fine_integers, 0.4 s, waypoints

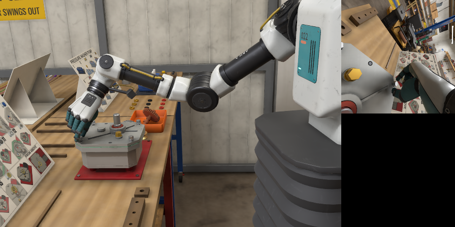R 615 -379 1020, 39 -15 -91, 36 93 0, 11, tips 15 28 124, 15 66 125, 6 43 74, -10 40 66, -22 39 59. Base. Camera 421 696 1442, -8 -94 -32, -99 10 -4
61459,-37911,102030,5021,26724,-1042,1102,1462,2845,12406,1515,6590,12532,623,4304,7358,-979,3988,6617,-2155,3932,5920,0,0,0

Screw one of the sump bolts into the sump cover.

61339,-37875,102084,5070,26753,-1018,660,1462,3245,12406,1515,6090,12532,586,4281,7300,-984,4047,6550,-2167,3947,5860,6,14,-1
